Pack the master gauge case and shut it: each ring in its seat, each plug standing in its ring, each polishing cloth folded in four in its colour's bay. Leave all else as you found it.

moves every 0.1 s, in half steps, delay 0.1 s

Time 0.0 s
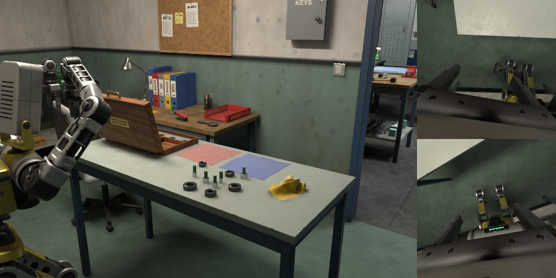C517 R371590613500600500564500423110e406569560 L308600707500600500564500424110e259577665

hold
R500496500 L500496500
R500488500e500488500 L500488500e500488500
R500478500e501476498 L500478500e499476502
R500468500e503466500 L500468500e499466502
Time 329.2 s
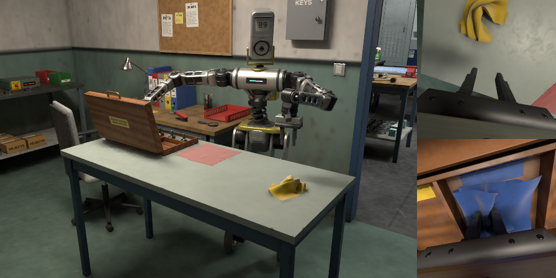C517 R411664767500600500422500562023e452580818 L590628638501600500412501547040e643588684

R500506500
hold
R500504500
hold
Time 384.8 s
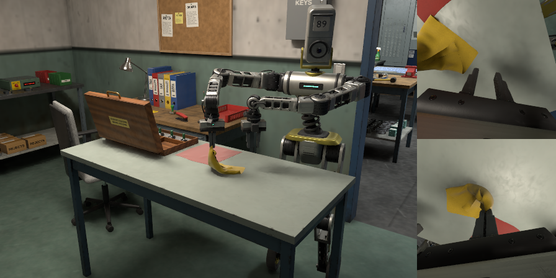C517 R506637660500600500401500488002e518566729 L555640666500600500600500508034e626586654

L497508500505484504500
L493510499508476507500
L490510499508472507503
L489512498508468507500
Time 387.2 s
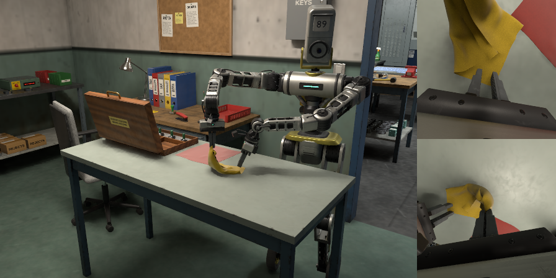C517 R506637660500600500401500488002e518566729 L538663665463593506516500599021e630604658

hold
hold
hold
L500502500
L500504500
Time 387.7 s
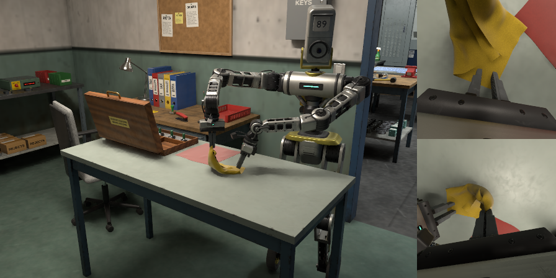C517 R506637660500600500401500488002e518566729 L537664665463593506515500599021e630604658

L500506500
hold
L500504500
L500504500
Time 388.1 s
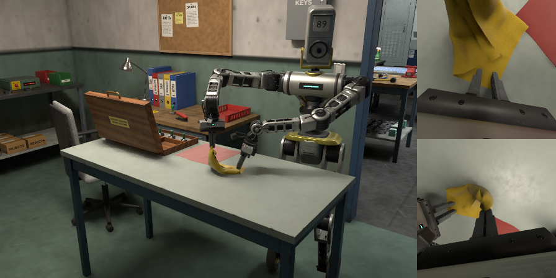C517 R506637660500600500401500488002e518566729 L537665665463593506515500599021e629605658

L500506500
L500506500
hold
hold
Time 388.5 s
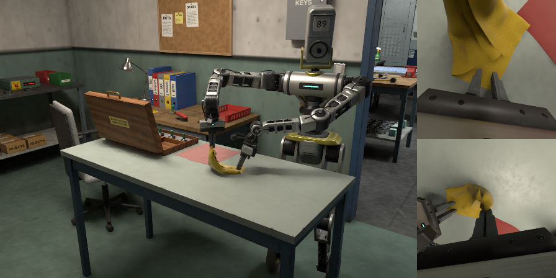C517 R506637660500600500401500488002e518566729 L537666665463593506515500599021e629605659

hold
L500500500
L500502500
L500504500
L500506500
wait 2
L504506498
L510504495500504500500
L515504492498506499500
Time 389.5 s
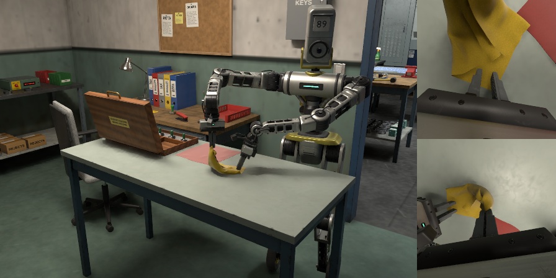C517 R506637660500600500401500488002e518566729 L538666665462592506515500599021e630606658

L520504489498508499500
L523506488500510500500
L525506487501510498500
L526506485500510497500
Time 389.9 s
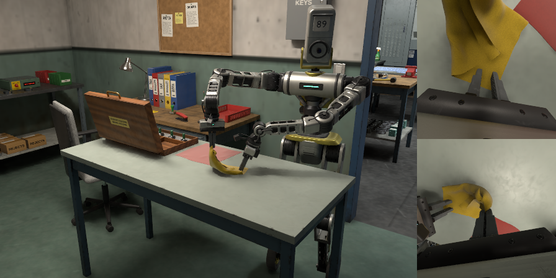C517 R506637660500600500401500488002e518566729 L542666663462592508522500598021e634607653

L526506485500510497500
L527506487500510500500
L527506487500510500500
L527506487500510497500
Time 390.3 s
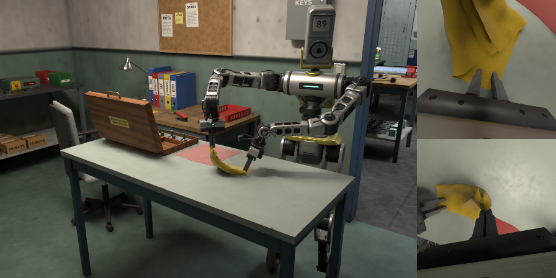C517 R506637660500600500401500488002e518566729 L547666660463592511529501596021e640609649

L527506487500510497500e520498480
L526506485500512497500
L527506484498512499500
L527506487500510500500
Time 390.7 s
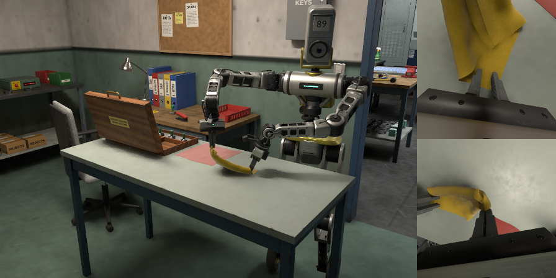C517 R506637660500600500401500488002e518566729 L552666657465593514537500593021e644608645

L527506487501510498500
L527506487500510497500
L527506487498510499500
L525506487498510499500
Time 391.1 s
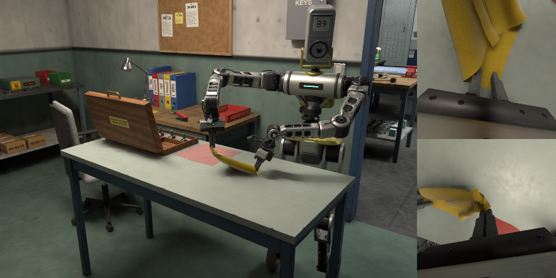C517 R506637660500600500401500488002e518566729 L557666655466592516543500590021e648609642

L523506488500510497500
L520506489500508497500
L516506490501506498500
L511504494
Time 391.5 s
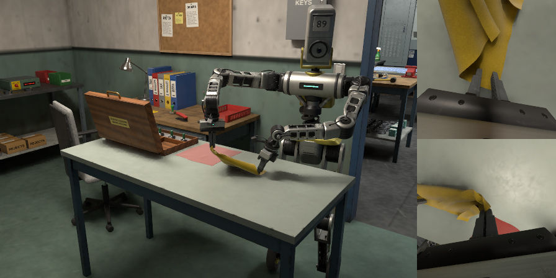C517 R506637660500600500401500488002e518566729 L562666652467593518550500587021e652609639

hold
L504506498498500499500
hold
hold
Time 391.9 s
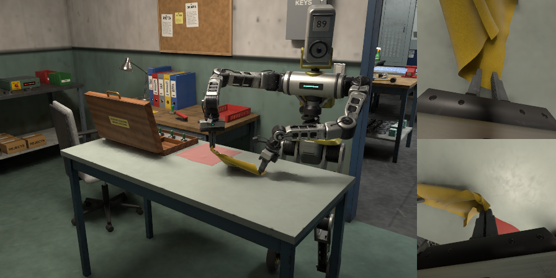C517 R506637660501600500401500488002e518566729 L562666652467593519551500586021e652609639

hold
hold
hold
hold
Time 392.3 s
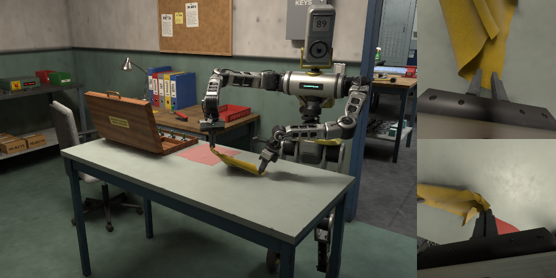C517 R506637660500600500401500488002e518566729 L562666652467593519550501586021e652609639

hold
L500500500
L504496498500496497500
L507490498498492496500
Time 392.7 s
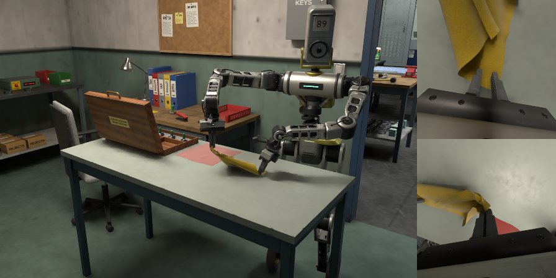C517 R506637660500600500401500488002e518566729 L562666652468593519550500587021e652609639

L508484497497488492500
L507482498496482489500
L506486500496478489500
L506494500498476487503
